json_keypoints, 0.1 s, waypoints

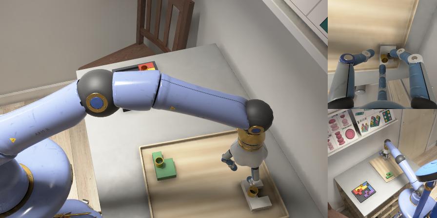R 711 -97 102, 14 -3 -99, 87 -48 14, 42, tips 0 -29 147, 25 14 147, -25 15 147. Base. Camera 393 -410 864, 15 59 -79, 97 -24 1
{"arm": {"points": [693.9, -93.4, 220.3, 684.0, -81.8, 97.2, 737.9, -111.4, 105.8], "thumb": [0.0, -29.4, 146.6], "index": [24.8, 14.4, 146.7], "middle": [-25.0, 14.7, 146.8]}, "base": [0.0, 0.0, 0.000]}

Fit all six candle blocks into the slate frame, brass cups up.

{"arm": {"points": [707.0, -128.4, 202.9, 697.5, -117.5, 79.8, 751.9, -146.1, 88.7], "thumb": [0.0, -30.8, 146.5], "index": [24.3, 13.9, 145.9], "middle": [-24.9, 14.7, 146.8]}, "base": [-0.1, 0.0, 0.000]}
